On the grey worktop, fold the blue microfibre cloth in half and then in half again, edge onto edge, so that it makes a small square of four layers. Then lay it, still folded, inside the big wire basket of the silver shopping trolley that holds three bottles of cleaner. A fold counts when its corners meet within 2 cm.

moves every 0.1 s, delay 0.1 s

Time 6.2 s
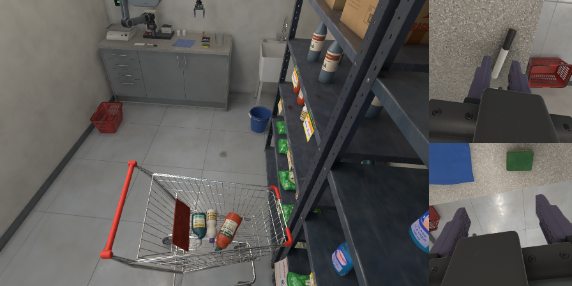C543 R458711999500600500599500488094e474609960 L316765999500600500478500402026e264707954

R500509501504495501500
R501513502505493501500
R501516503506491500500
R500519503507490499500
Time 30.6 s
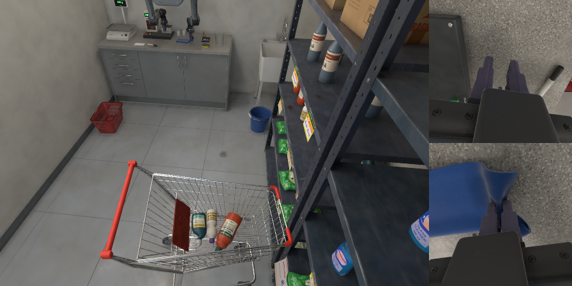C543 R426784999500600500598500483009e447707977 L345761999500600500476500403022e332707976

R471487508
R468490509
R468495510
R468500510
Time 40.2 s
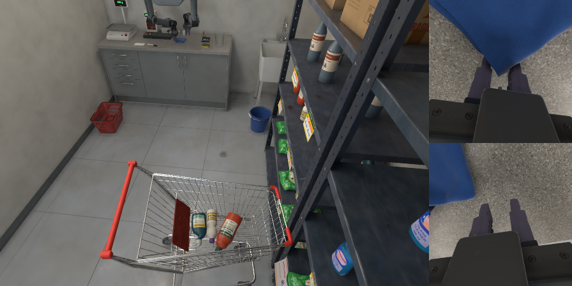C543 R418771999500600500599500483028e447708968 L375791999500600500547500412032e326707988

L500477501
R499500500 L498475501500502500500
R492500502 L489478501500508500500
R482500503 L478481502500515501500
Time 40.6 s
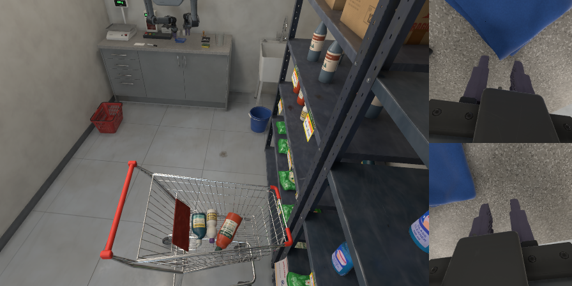C543 R418771999500600500598500483028e447708968 L374781999501600500544500410033e326707985

R474500504 L470480503500521501500
R472500505 L466477503500524500500
R471499506 L464476502500525500500
R471500505 L464476503499525500500
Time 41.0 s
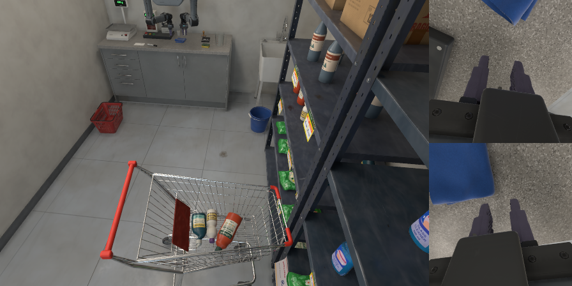C543 R406771999500600500599500483028e445707973 L361771999500600501513501401033e324708980

R474500504 L468479503499522501500
R479499504 L474483502500518501500
R484499503 L481487501500514500500
R489500502 L486491501499510500500
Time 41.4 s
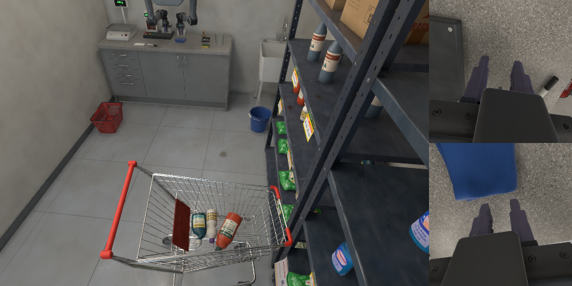C543 R396771999500600500598500483028e441706979 L347763999500600500482500402033e329707976

R495500501 L493495501
R498500500 L498499501500501500500
hold
hold
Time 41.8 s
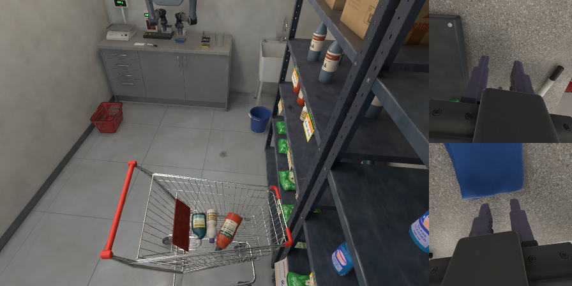C543 R394771999500600500599500483028e440706980 L345761999500600500475500403033e333707975

R507500499 L508504499501495501514
R515500498 L515510498503489501500
R523501496 L522516497504483500500
R526501495 L527519497504479500500
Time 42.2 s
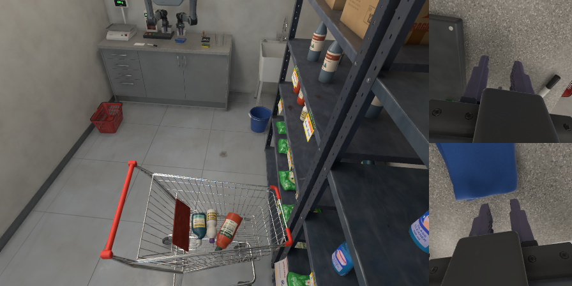C543 R398771999500600500599500483028e441706979 L349764999499600503487502401033e328707975

R528500495 L529520496504477500500
R530500495501500500500 L529521495505477500500
R530501494 L529521495505477501500
R528501495 L528520496505478501500
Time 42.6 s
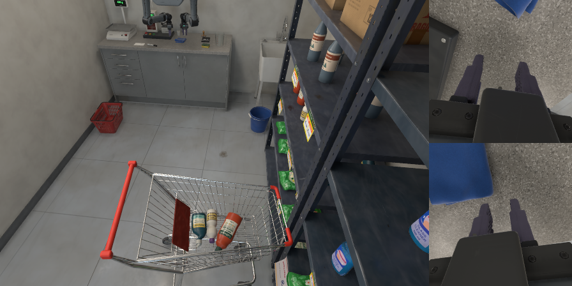C543 R411771999500600501599500483028e445707972 L362773999496600508521509403047e316707979

R525500497 L525518497504480500500
R521500496 L521515497503484500500
R516500497 L516511497503488500500
R511500498 L511508499502491500500
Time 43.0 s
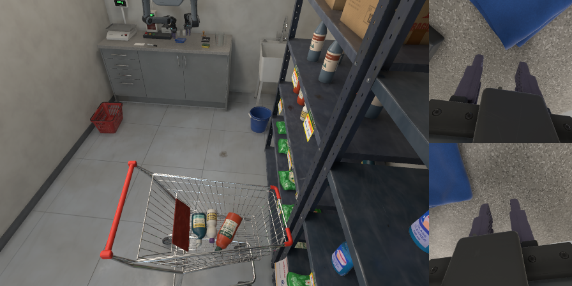C543 R421771999500600501599500483028e447708967 L372781999492599512547515413047e314706987

R505500499 L505504500501495500500
hold
R500500500
hold
L500501500
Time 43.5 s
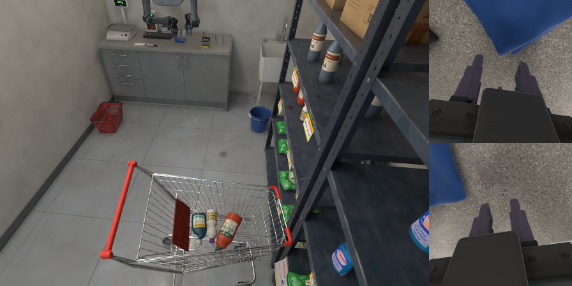C543 R423771999500600501599500483028e448708965 L374782999491599513553516416047e315706989

L499505500500501499500
L499510501
L498515502
L499516503
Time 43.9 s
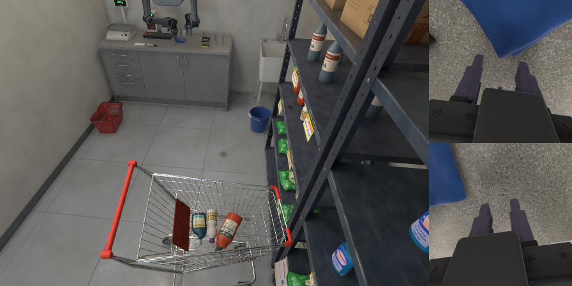C543 R423771999500600501599500483028e448708965 L374786999492599513552516416047e315706989

L499514502
L499512502
L499509502
L499506501
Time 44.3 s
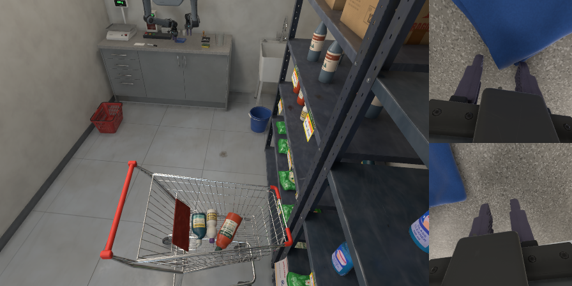C543 R423771999500600501599500483028e448708965 L373792999492599513552516416047e317706991

L499504500
L500502500
L500501500
hold
hold
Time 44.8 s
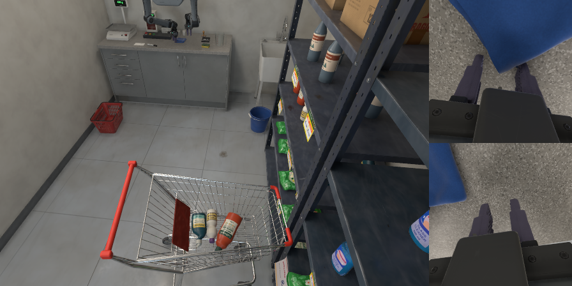C543 R423771999500600501599500483028e448708965 L373793999492599513552516416047e317706992

hold
L500500500500500500467
L502501497
L504501494
L505502492
L504502492
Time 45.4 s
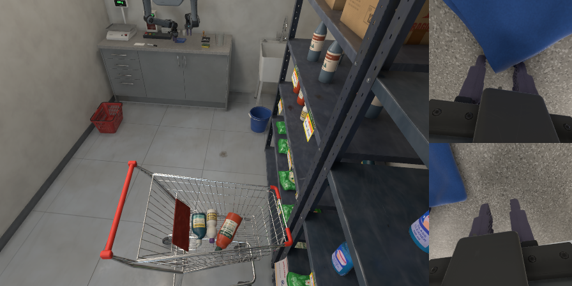C543 R423771999500600501599500483028e448708965 L374793999492599513552516416033e317706991

L503501495
hold
hold
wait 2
L499499502500499500510
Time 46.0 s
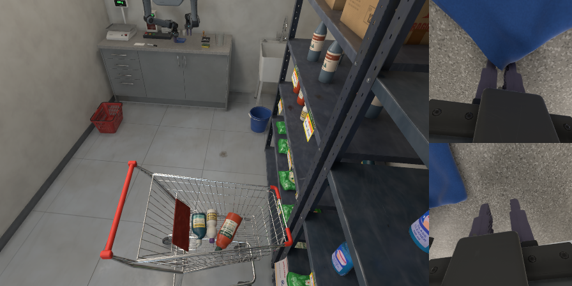C543 R423771999500600501599500483028e448708965 L375794999492599513552516416014e317706991

L498497503
L498494502
L499492501
L500487499
